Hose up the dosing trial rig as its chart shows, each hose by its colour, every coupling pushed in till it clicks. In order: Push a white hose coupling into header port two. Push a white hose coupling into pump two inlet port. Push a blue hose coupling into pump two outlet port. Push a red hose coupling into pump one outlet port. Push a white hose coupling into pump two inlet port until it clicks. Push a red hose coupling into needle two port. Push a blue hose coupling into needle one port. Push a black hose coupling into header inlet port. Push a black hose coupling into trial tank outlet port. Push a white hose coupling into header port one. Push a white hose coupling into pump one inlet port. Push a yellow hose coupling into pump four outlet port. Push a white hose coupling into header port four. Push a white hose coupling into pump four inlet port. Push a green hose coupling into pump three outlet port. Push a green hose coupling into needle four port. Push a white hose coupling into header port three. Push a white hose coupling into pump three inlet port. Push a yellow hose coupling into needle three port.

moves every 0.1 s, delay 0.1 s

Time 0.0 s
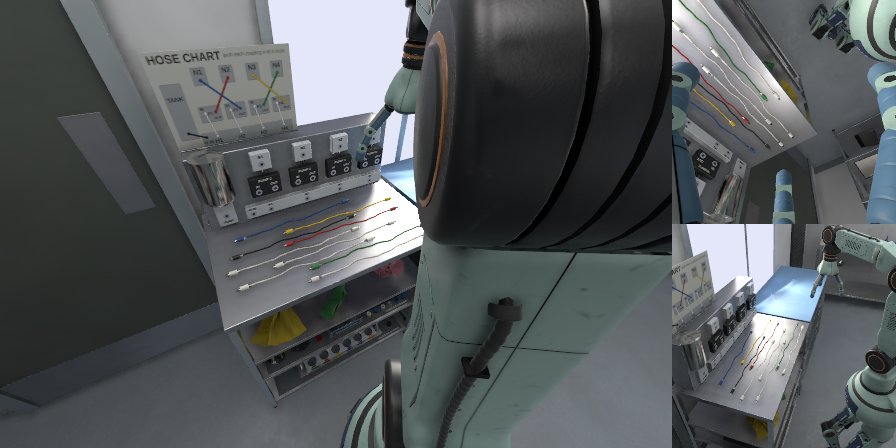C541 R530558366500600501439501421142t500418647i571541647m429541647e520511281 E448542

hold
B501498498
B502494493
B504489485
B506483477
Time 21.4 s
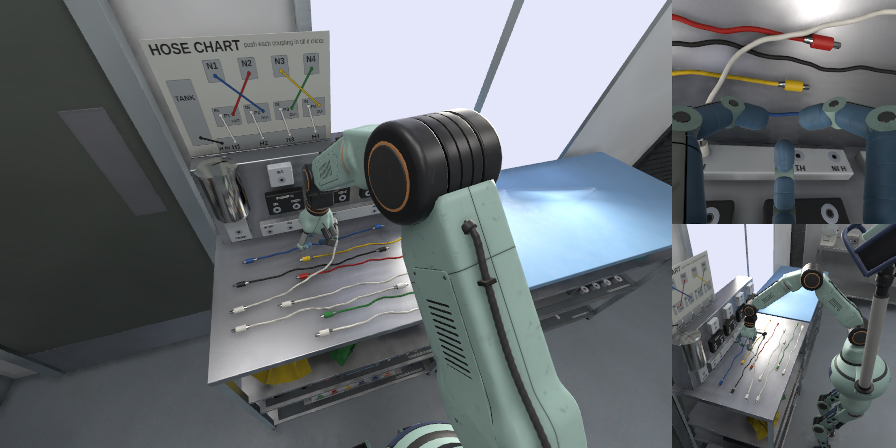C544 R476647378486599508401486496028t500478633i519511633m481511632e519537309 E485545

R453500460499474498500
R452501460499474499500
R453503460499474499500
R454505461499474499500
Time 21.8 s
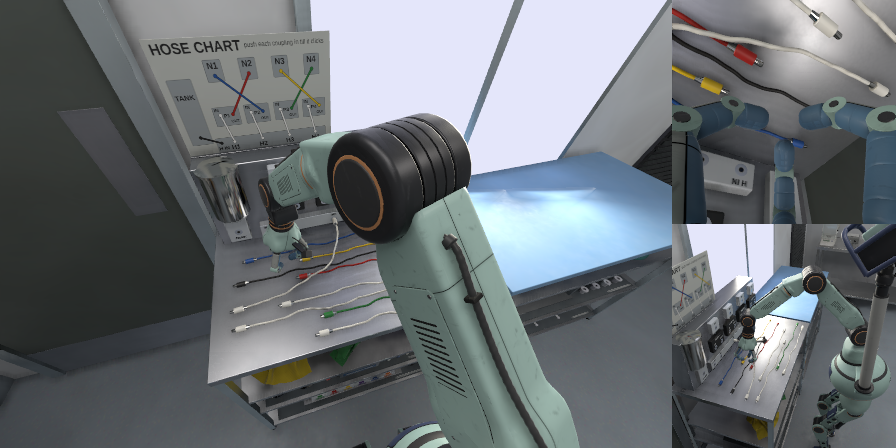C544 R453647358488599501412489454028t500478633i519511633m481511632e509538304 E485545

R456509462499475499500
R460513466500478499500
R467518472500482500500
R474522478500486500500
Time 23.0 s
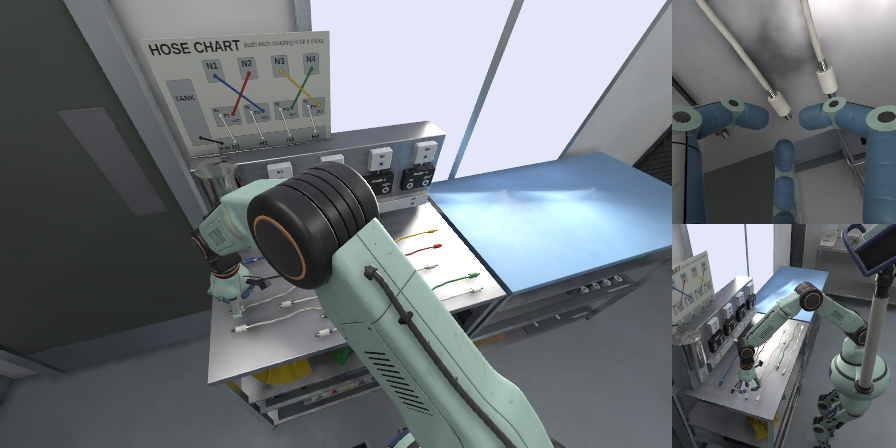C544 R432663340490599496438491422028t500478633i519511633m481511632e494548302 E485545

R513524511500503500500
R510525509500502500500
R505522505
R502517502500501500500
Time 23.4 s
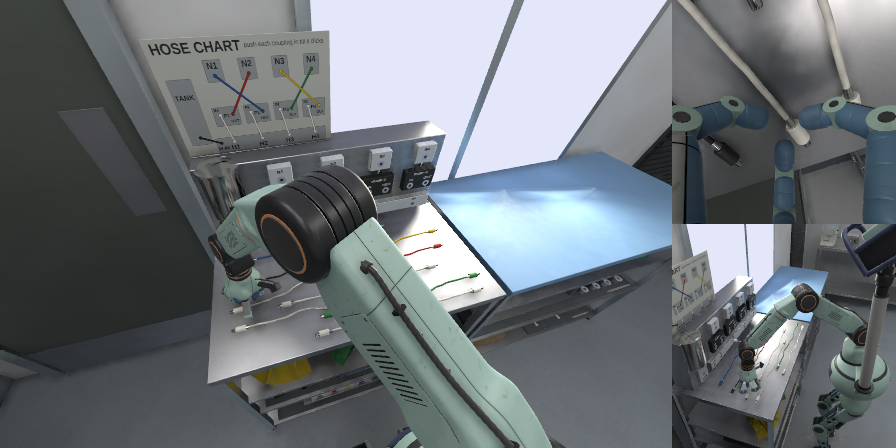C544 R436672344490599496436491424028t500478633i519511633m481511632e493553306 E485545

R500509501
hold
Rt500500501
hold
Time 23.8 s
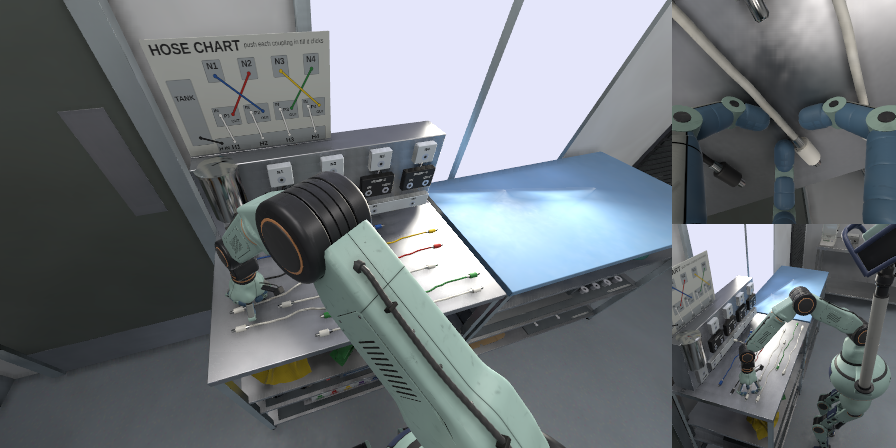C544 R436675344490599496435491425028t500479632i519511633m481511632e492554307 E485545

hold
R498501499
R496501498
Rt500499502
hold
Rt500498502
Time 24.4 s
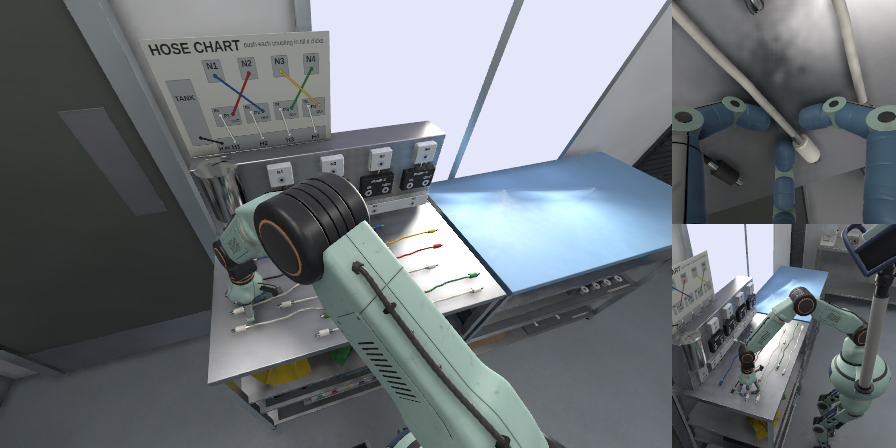C544 R435675344490599496435491425028t500479632i519511633m481511632e492555306 E485545

hold
Rt500504501i496497500m504497500
hold
Rt500504500i495497500m504497500
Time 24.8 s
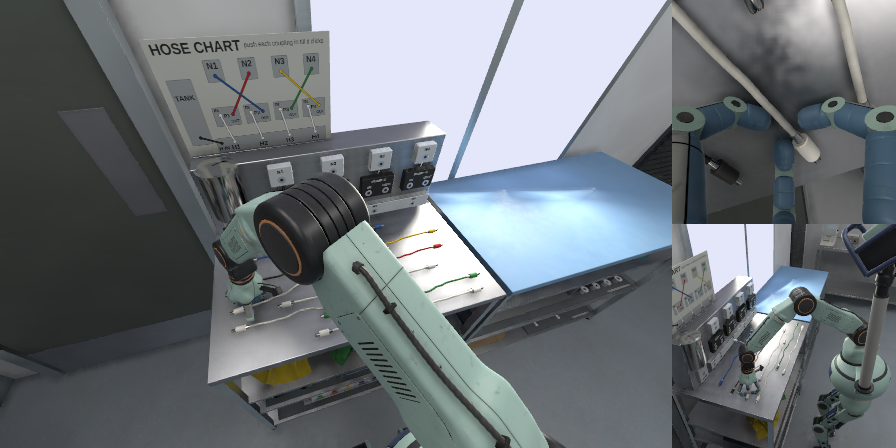C544 R435675344490599496435491425021t500482632i517509633m484509633e492555306 E485545

Rt500503500i495498500m504498500
Rt500503500i495498500m504498500
Rt500503501i495497500m504498500
Rt500503501i495497500m504497500
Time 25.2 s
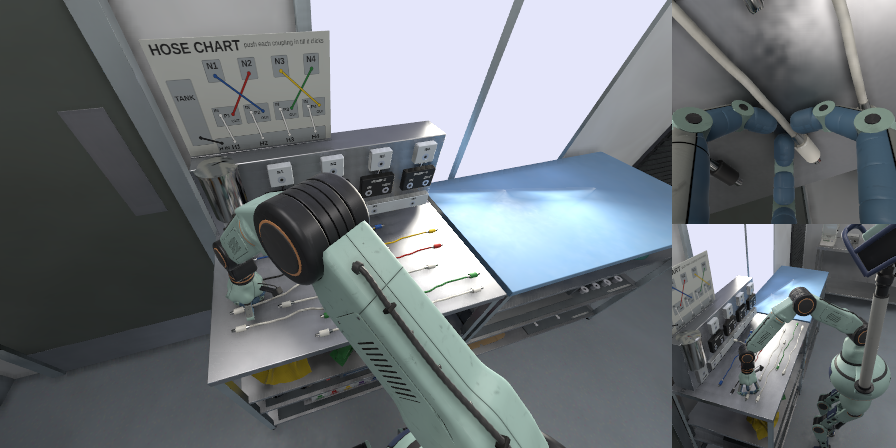C544 R435675344490599496435491425012t500486632i511507633m488507633e492555306 E485545

Rt500504501i495497500m504497500
Rt500505500i495496499m505497500
Rt500500499i499498498m506498499
Rm507497498
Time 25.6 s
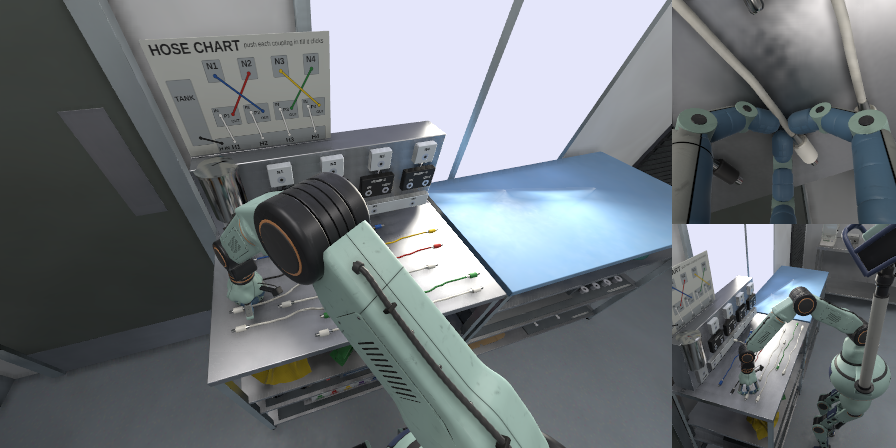C544 R435675344490599496435491425008t500487633i511507634m490504634e492554306 E485545

Rm507497498
Ri498499499m506497499
Rt500502499i496498497m503499497
Rt500505498i492497496m506498495
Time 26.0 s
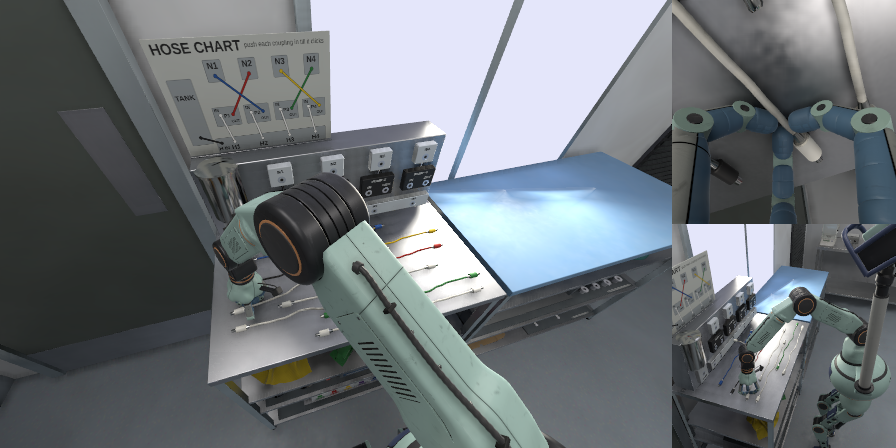C544 R435675344490599496435491425008t500486632i512506633m493503634e492555306 E485545

Rt500507496i489495493m509496492
hold
hold
Rt500503498i492496495m507497495
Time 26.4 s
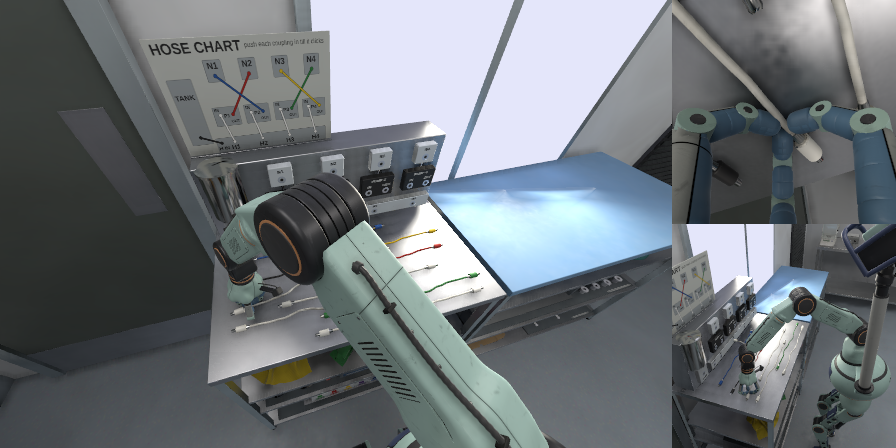C544 R435675344490599496435491425005t500488631i511505633m493503633e492555306 E485545

R500497500t500501499i494498497m505499497
R500492501
R501484502500501500500
R504477504500504500500i494498497
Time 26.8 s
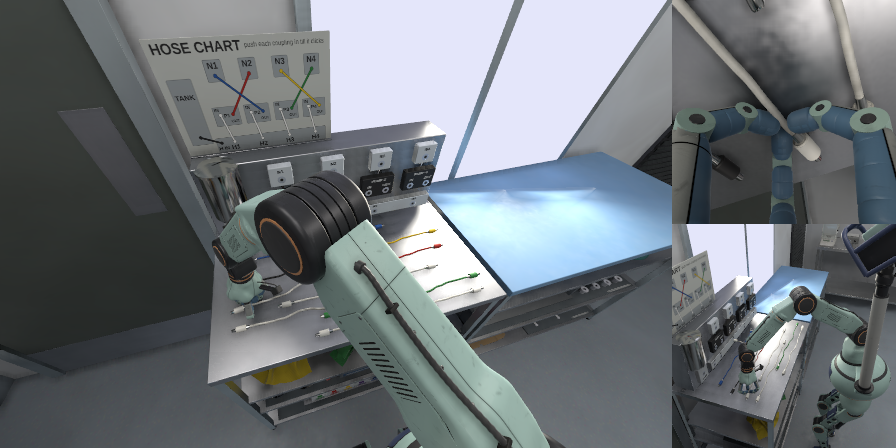C544 R436671344490599496434491425006t500488632i511505633m493502633e493553306 E485545

R512470510500509501500
R520465517500515501500
R529463525500522501500
R535466530499528501500t500502499
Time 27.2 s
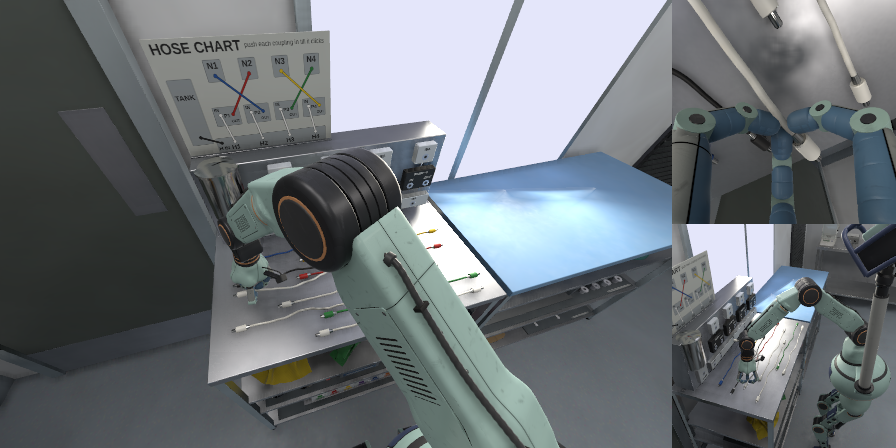C544 R446656353487599500417489446006t500488632i511505633m492502633e502543304 E485545

R539469533499531502500t500503499i493497496m507498496
R542474533500532501500t500503498i492497495m507498495
R543478532501533501500t500504498i491496495m508497495
R544482531501533501500i490496494m509497494
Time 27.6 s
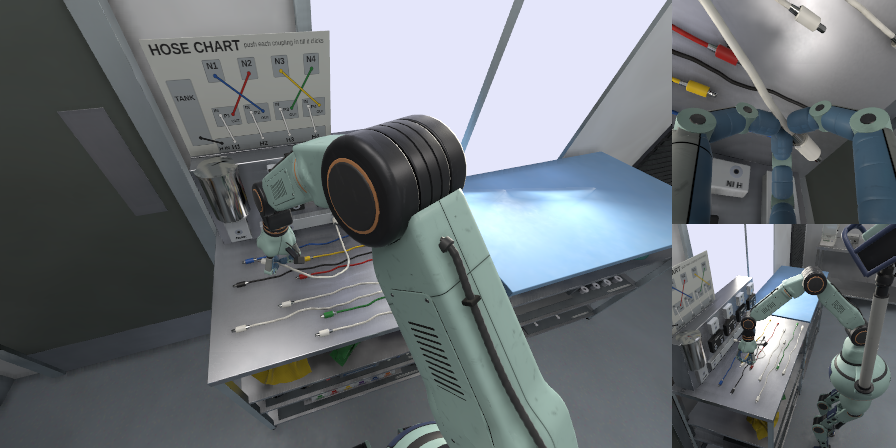C544 R461646366485599505402486485005t500488632i511505633m493502633e514536305 E485545

R544486529501533501500t500505497i490495493m510497493
R544489529501533501500
R543493528502532501500
R542496528502531500500
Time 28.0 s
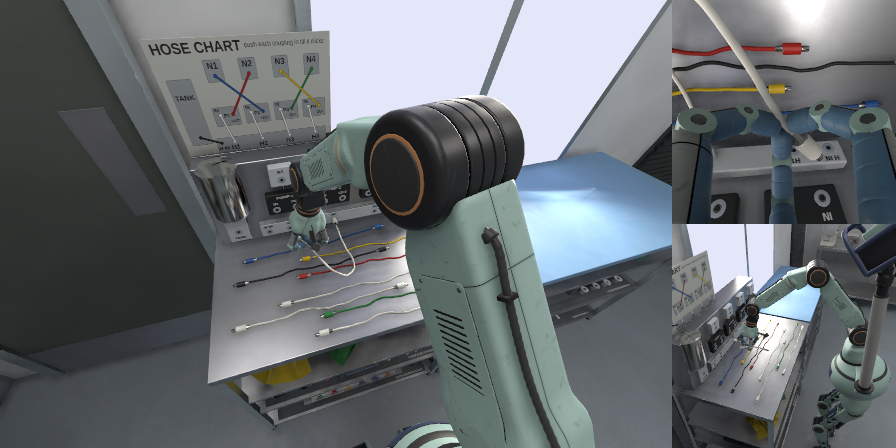C544 R483640380488598515409483539005t500489631i511505633m493502633e523533306 E485545

R537500529502528500500m510497493
R530503531502525500500
R520504530501518500500t500504498i491496495m508497495
R511504529501512500500t500502499i493498496m506499496
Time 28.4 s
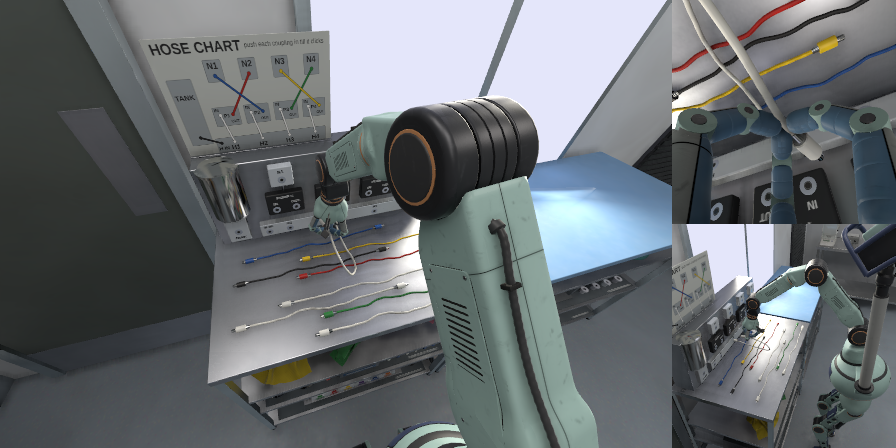C544 R495641393493598519427482566005t500489631i511505633m493502633e526536311 E485545

R504504524501507499500t500501499i494498497m505499497
R499503517i493498497m506499497
R498502509m505499497
Ri493498497
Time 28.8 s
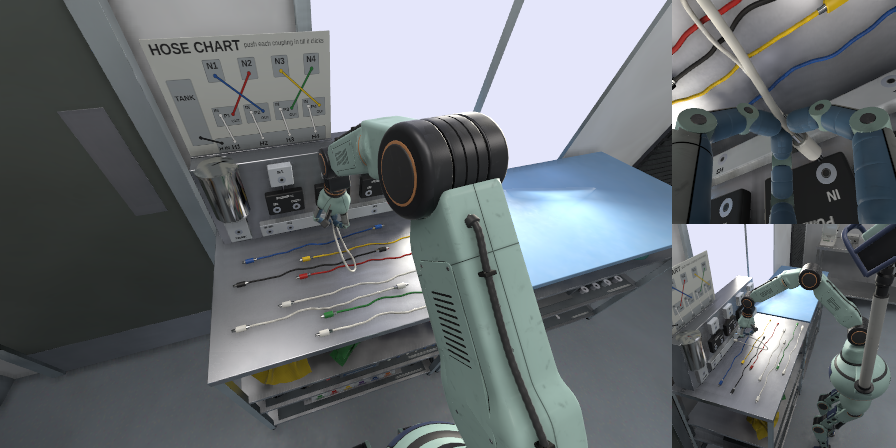C544 R495642400495598520429482568005t500489631i512505633m493502633e526541316 E485545

hold
hold
hold
hold
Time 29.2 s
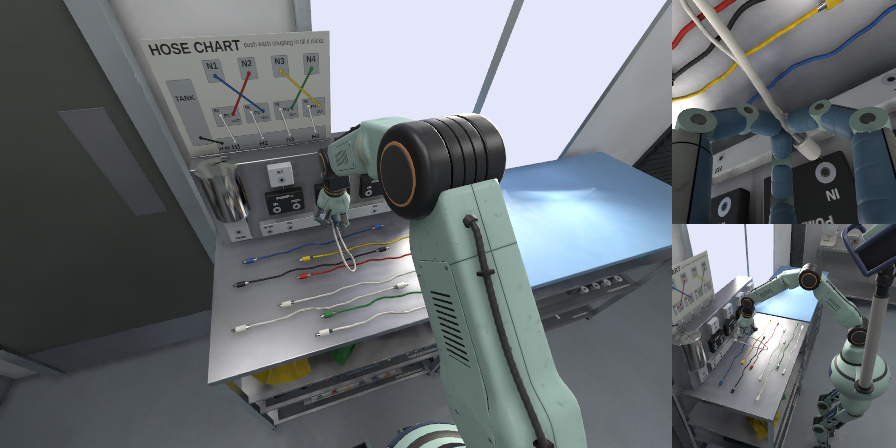C544 R495642400494598520429482568005t500489631i512505633m493502633e526541316 E485545

hold
hold
hold
hold
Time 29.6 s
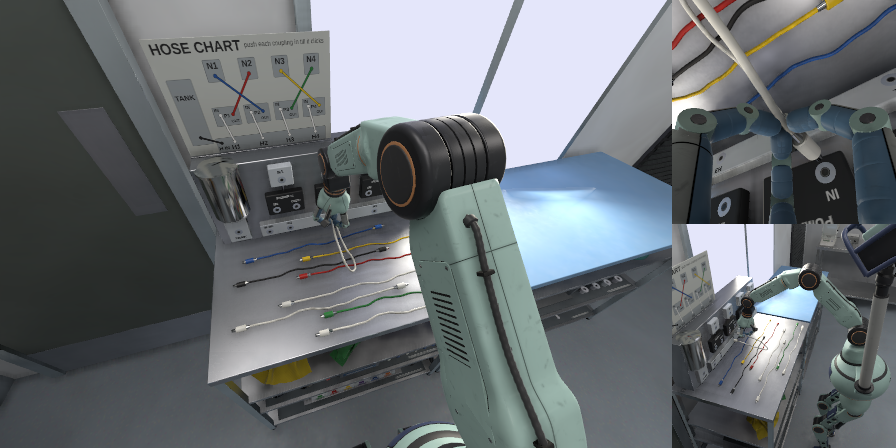C544 R495642400494598520429482568005t500489631i512505633m493501633e526541316 E485545

hold
hold
R501499503
R502498505
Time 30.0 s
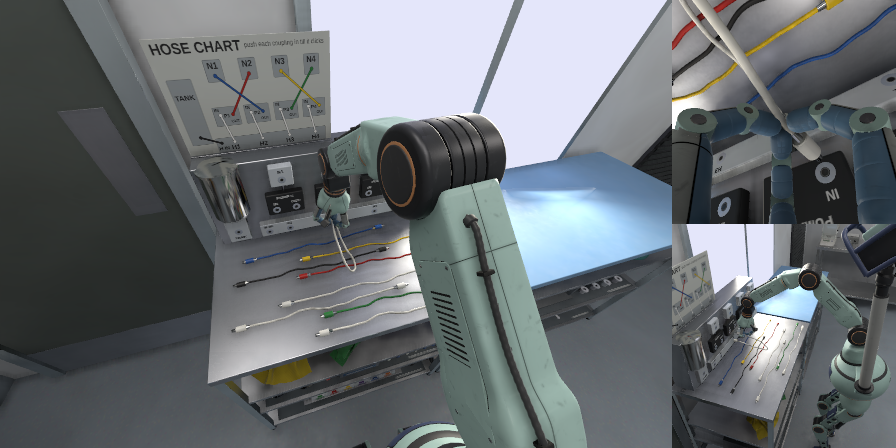C544 R495642401494598520429482568005t500489631i512504633m493501633e526541316 E485545

R502499504
hold
hold
hold
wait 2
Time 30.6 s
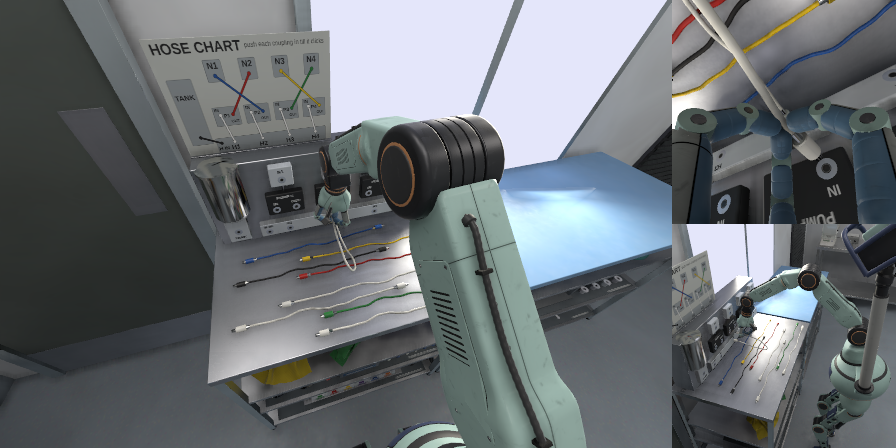C544 R495642401494598520429482568005t500489631i512504633m493501633e526541316 E485545

hold
hold
hold
hold
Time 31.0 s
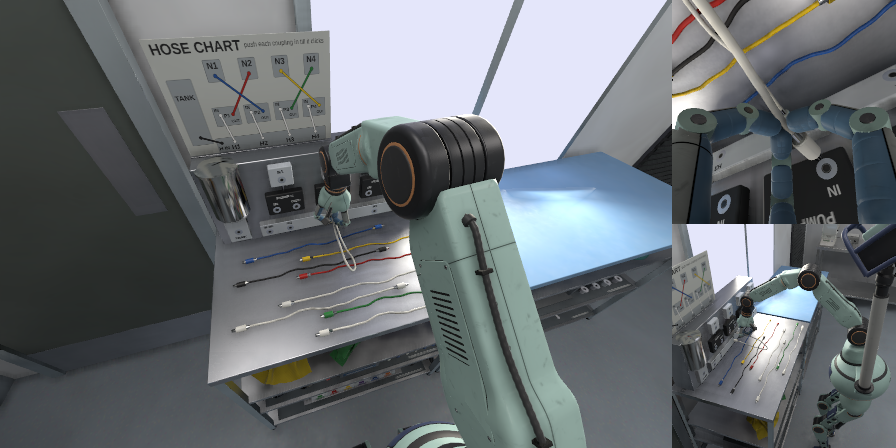C544 R495642401494598520429482568005t500489631i512505633m493501633e526541316 E485545

hold
R500502500
R500503500
R500503500
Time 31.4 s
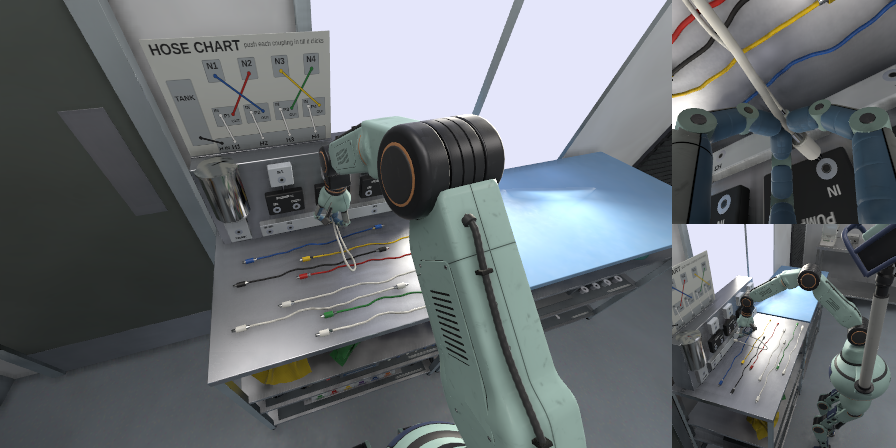C544 R495643401494598520429482568005t500489631i512505633m493501633e526541317 E485545

hold
R500500500
hold
hold
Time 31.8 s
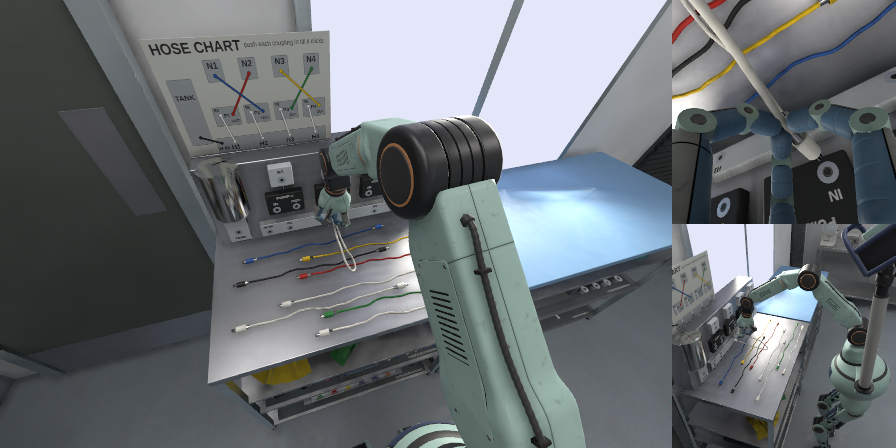C544 R495643401494598520429482568005t500489631i512505633m493501633e526542317 E485545

hold
hold
hold
hold
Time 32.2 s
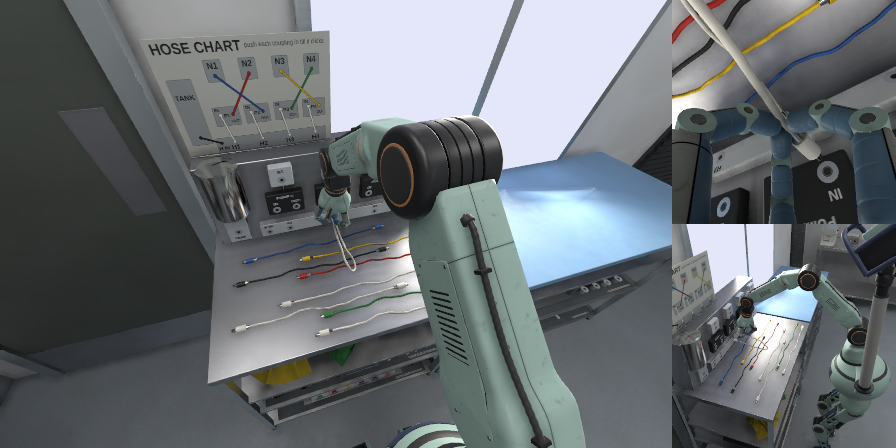C544 R495643401494598520429482568005t500489631i512505633m493501633e526542317 E485545

hold
hold
hold
R500497505
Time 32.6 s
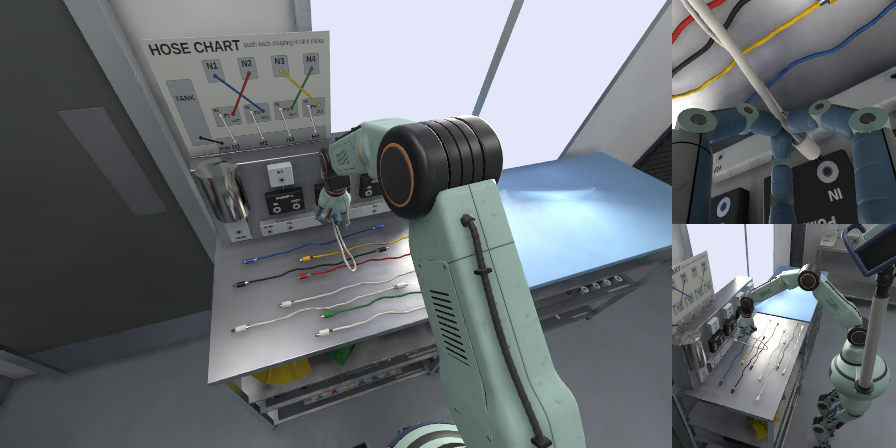C544 R495643401494598520429482568005t500489631i512505633m493501633e526542317 E485545

R500493510
R501492512
R501494510
R500498508
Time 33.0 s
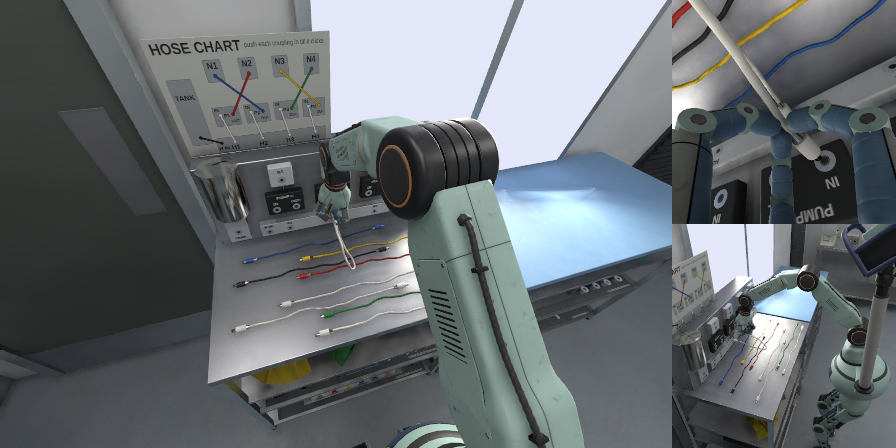C544 R496640405494598520429482568005t500489631i512505633m493501633e526543318 E485545

R500501507
R500503506
R500503505
R499502504
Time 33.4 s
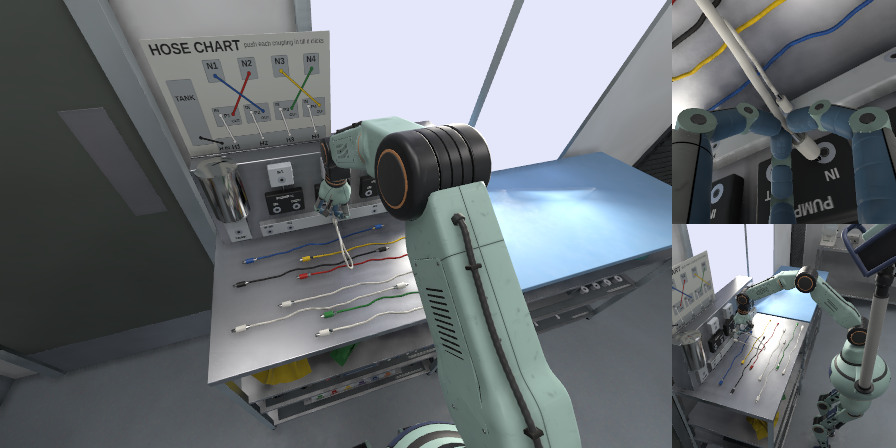C544 R496641408495598520429482568005t500489631i512505633m493501633e526546320 E485545

R498500504
hold
R500500501
hold
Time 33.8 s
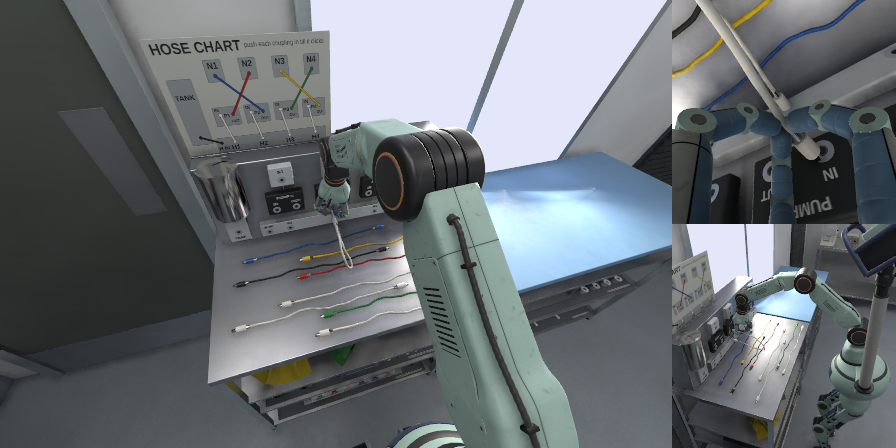C544 R495641409494598520429482568005t500489631i512505633m493501633e525547321 E485545

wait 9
R501501499
R501502501
R500502503
R499501504
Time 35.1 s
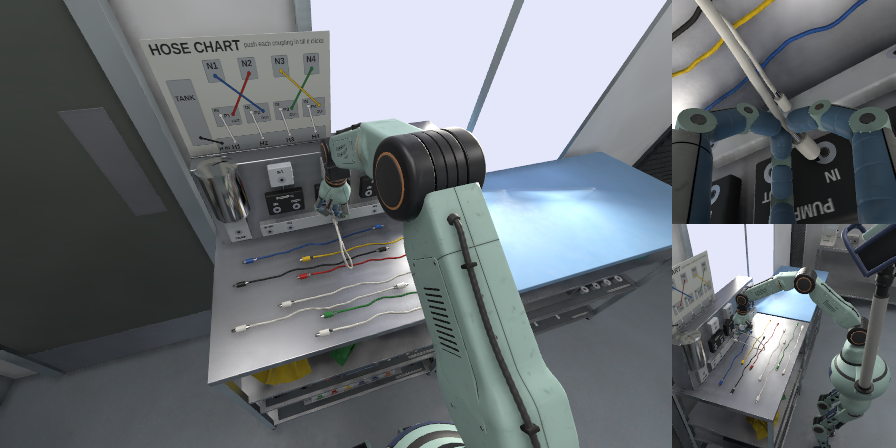C544 R495641410494598520429482568005t500489632i512505633m493501633e525547321 E485545

R499500504
hold
hold
Rt500502499i492498496m506500496
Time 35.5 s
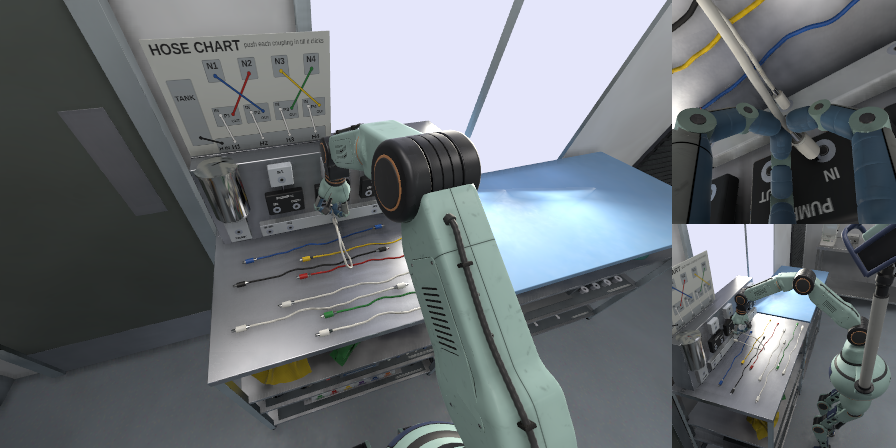C544 R495641411494598520429482568005t500488632i512504633m493501633e525548322 E485545

Rt500503499m507499496
Rt500504498i491497494m508499495
Ri490497494m508498495
Rt500505497i489496493m509498494
Rm510497493
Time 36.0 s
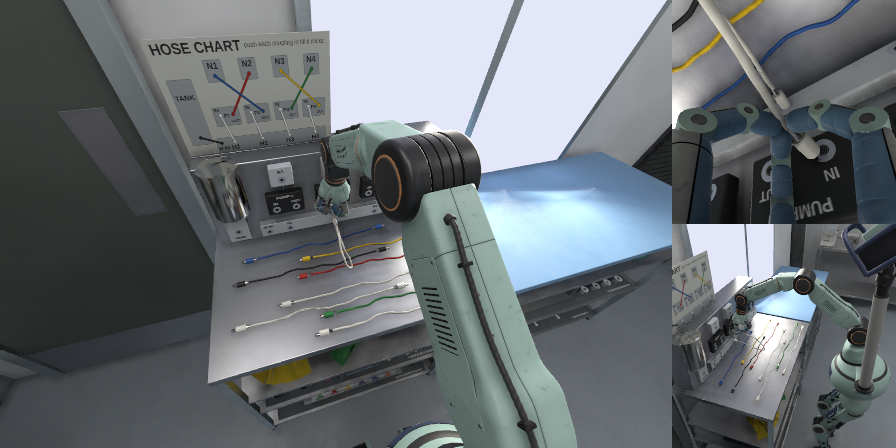C544 R495641411494598520429482568004t500489632i512504633m493501633e525548322 E485545

hold
hold
R500501500t500504498m509498495
R501502500i488496493m510498494
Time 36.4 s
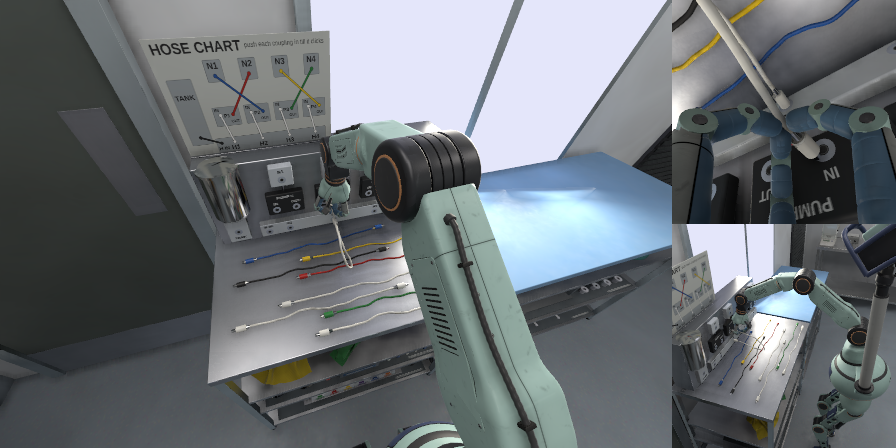C544 R495641411494598520429482568004t500489631i512504633m493501632e525548322 E485545

R501502501i489497494m508498495
R500502503t500502499i492498496m506500496
R499501504t500501499m505500497
R498500505t500502499m506500497
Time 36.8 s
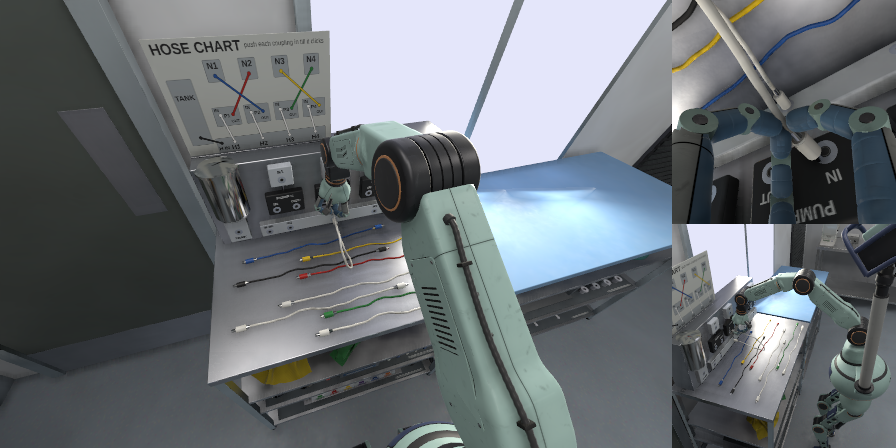C544 R495642411495598520429482568004t500489632i512504634m494500632e525549323 E485545

Ri491498495m506500496
Rt500504498i490498495m507500496
Ri489498494m508499495
Rt500505497i488497493m509499494
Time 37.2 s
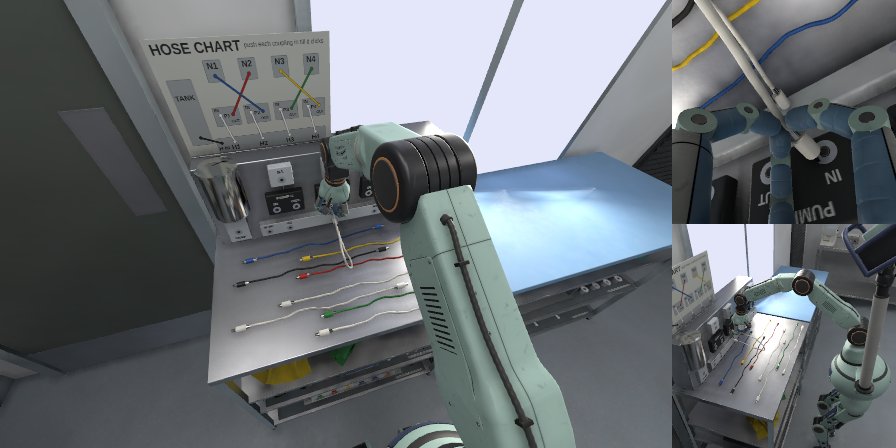C544 R495642412495598520429482568004t500489632i512503634m494500632e525549323 E485545

Rt500506497m509498494
hold
hold
Ri487497493m509499494
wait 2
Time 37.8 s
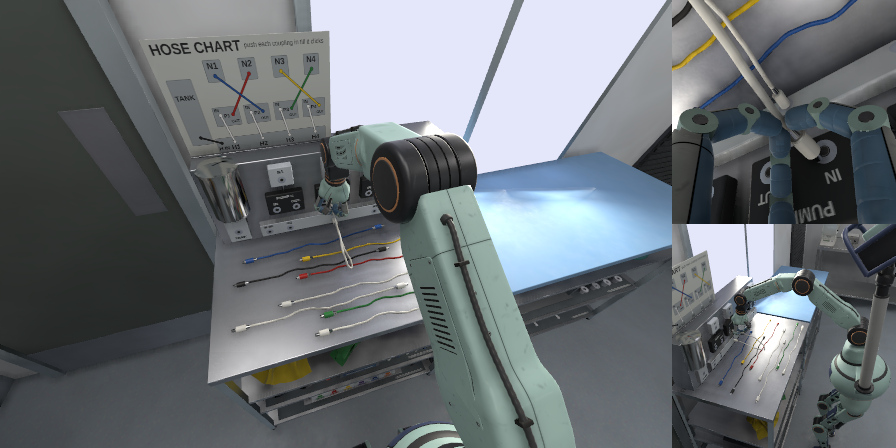C544 R495642412495598520429482568004t500489632i513502634m494499632e525549323 E485545

hold
Ri487497492
R499499502502501501500
R497497501506501502500
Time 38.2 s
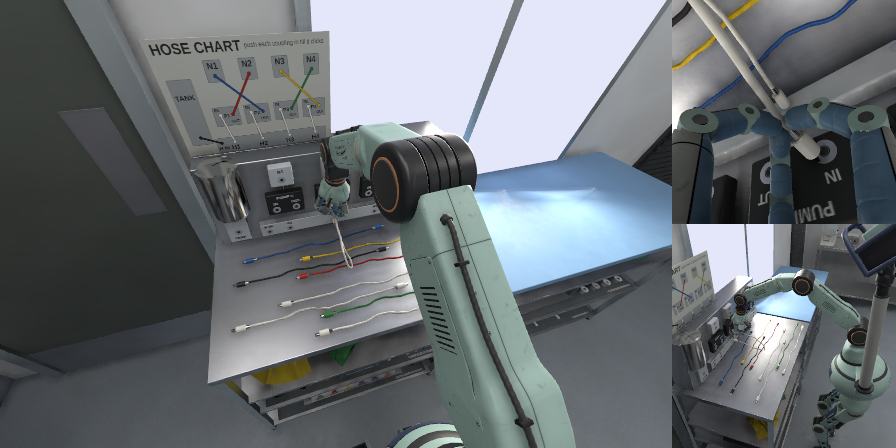C544 R495642412494597522430480568004t500489632i513502634m494499632e525549323 E485545

R496495501509500502500
R496494501510500503500
R496495502511500503500
R496497504512500503500
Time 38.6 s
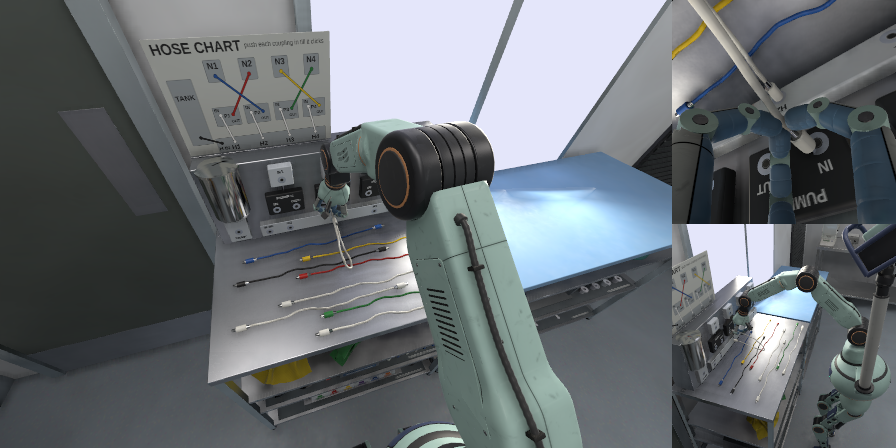C544 R493640412490593536431468564004t500489632i513502634m494499632e526542318 E485545

R496498505512500503500
R496498506511500503500
R496499507508500502500
R496499508
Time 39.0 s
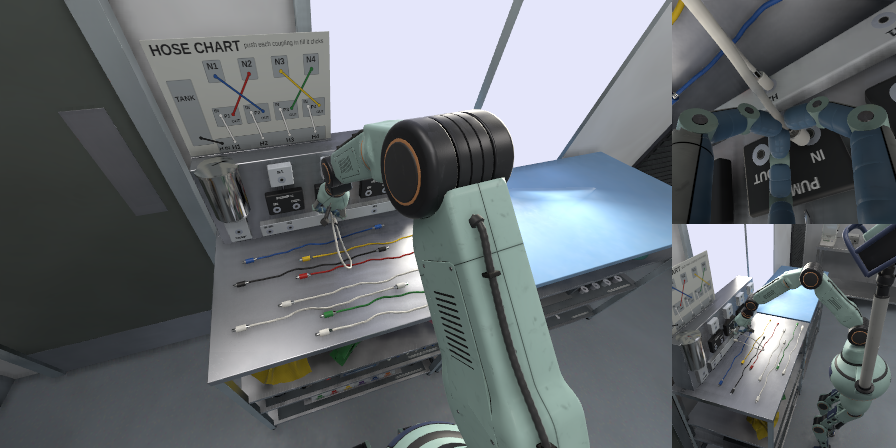C544 R493640413487587547432458560004t500489631i513501633m494499632e526539315 E485545

R497499508t500505498i487499494m508500495
R497497508m509500495
R496497508t500506497i486499493m509500494
R494500507
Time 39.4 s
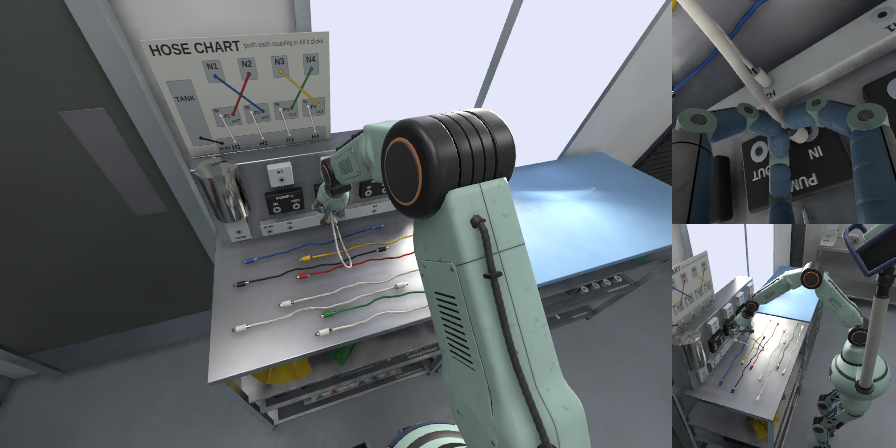C544 R492639413487587548432457560005t500489631i514500633m494498632e526539315 E485545

R494503507t500504498i488501495m507502496
R498505508t500503499i489502496m506502497
R501503508m506503498
R502500508
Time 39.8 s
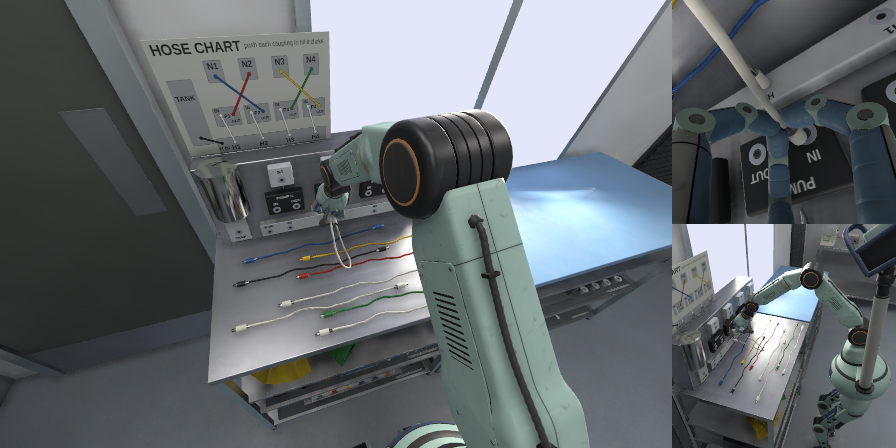C544 R492640413487587548432457560006t500488631i514499633m494498631e526539315 E485545

R500498508t500505499m507502498
R497498507i488502495m507501497
R495499506t500506498i487501494m508501496
Ri486501493
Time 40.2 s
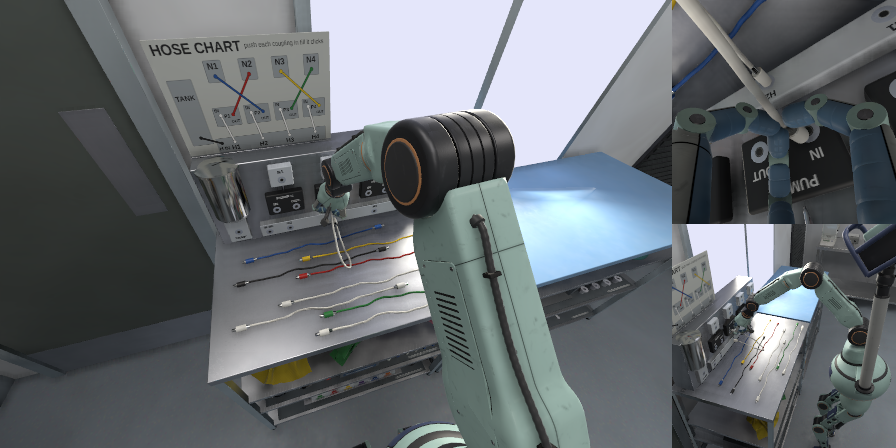C544 R492640413487587548432457560006t500488632i514499633m494498631e526539315 E485545

Rt500507497i485501493m509500495
hold
hold
R497500503t500506497i488498493m507499495
R499499500500500500500t500501499i494501496m500503498
